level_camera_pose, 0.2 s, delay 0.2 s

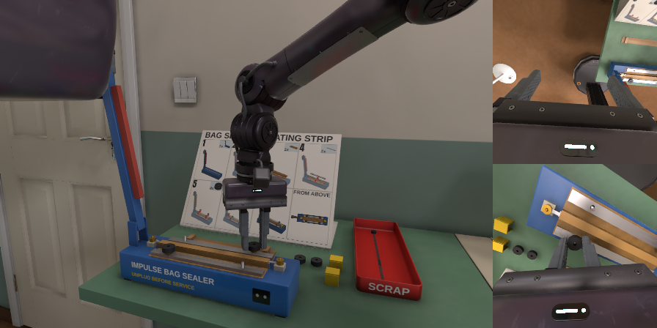R 14 252 548, 0 100 0, -98 0 -19, 24. L -387 -60 803, 0 100 0, 94 0 -34, 110. Base. Camera 341, 0 18 98, 100 0 0
R504563387500600500402500481024 L403485451500600500594500466110 B500500500

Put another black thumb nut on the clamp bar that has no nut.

R504563387500600500410500544019
